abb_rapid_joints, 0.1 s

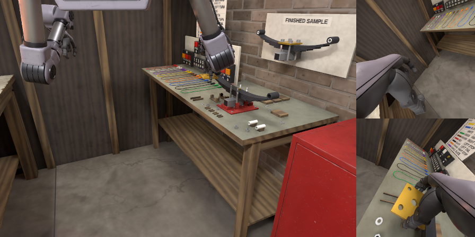R joints 4 25 94 26 -60 -2, 512 -414 1014, 1 0 -100, 100 5 1, 80, tips 14 -2 125, 25 92 125, 5 93 125, -12 43 56, -28 40 51. L joints 1 10 129 8 -92 6, 441 300 1143, 0 0 -100, -100 1 0, 38, tips 15 -10 115, 24 -82 117, 5 -43 74, -11 -40 66, -27 -38 59. Torso joints 758. Base. Camera -801 -149 1353, 91 -6 -41, -7 -100 -1
T_ROB_R: MoveAbsJ [4.4,25.1,94.2,26.2,-60.4,-1.5], vmax, fine, tool0;
T_ROB_R: g_MoveTo 79.8;
T_ROB_R: Set_thumb [14.4,-2.4,124.5];
T_ROB_R: Set_index [24.6,92.1,125.4];
T_ROB_R: Set_middle [5.0,92.6,125.2];
T_ROB_R: Set_ring [-11.8,43.0,56.1];
T_ROB_R: Set_little [-27.6,39.7,51.2];
T_ROB_L: MoveAbsJ [0.8,10.2,129.3,8.5,-92.5,6.1], vmax, fine, tool0;
T_ROB_L: g_MoveTo 37.9;
T_ROB_L: Set_thumb [15.5,-10.0,114.9];
T_ROB_L: Set_index [24.0,-82.4,116.7];
T_ROB_L: Set_middle [5.0,-43.3,73.9];
T_ROB_L: Set_ring [-11.3,-40.1,65.9];
T_ROB_L: Set_little [-27.1,-37.9,59.0];
Set_torso [757.7];
Set_base [0.0,0.0,0.0];

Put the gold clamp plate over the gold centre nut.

T_ROB_R: MoveAbsJ [-1.6,27.3,97.5,13.1,-59.8,23.6], vmax, fine, tool0;
T_ROB_R: g_MoveTo 65.3;
T_ROB_R: Set_thumb [17.5,36.5,122.5];
T_ROB_R: Set_index [22.6,71.2,125.2];
T_ROB_R: Set_middle [5.0,74.6,123.1];
T_ROB_R: Set_ring [-11.7,43.1,56.1];
T_ROB_R: Set_little [-27.4,39.8,51.2];
T_ROB_L: MoveAbsJ [0.8,9.9,129.2,8.2,-92.5,6.0], vmax, fine, tool0;
T_ROB_L: g_MoveTo 37.6;
T_ROB_L: Set_thumb [15.5,-9.9,114.9];
T_ROB_L: Set_index [23.7,-82.4,116.7];
T_ROB_L: Set_middle [5.0,-43.1,74.0];
T_ROB_L: Set_ring [-11.4,-40.0,65.9];
T_ROB_L: Set_little [-27.4,-37.8,58.8];
Set_base [0.1,-0.1,0.0];
